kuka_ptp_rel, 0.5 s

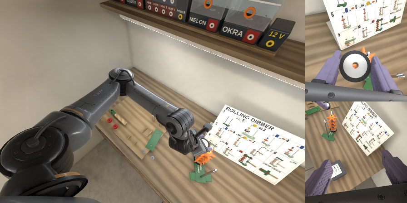R joints 145 64 -131 81 -65 54 -150, 542 -398 553, 30 66 -69, 94 -10 32, 94. L joints 71 44 -84 123 -62 -54 -42, 509 112 258, 69 -16 -71, -23 -97 0, 56. Torso joints 673. Base. Camera 199 64 839, 32 52 -79, 85 -53 0

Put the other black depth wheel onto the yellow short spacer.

R: PTP_REL {A1 0.11, A2 -0.03, A3 0.03, A4 0.02, A5 -0.11, A6 0.06, A7 0.07}
L: PTP_REL {A1 0.93, A2 -5.96, A3 -0.12, A4 -6.49, A5 -0.04, A6 0.55, A7 -0.43}
L: GRIP(43.5)
SET_torso({t1 -1.6})
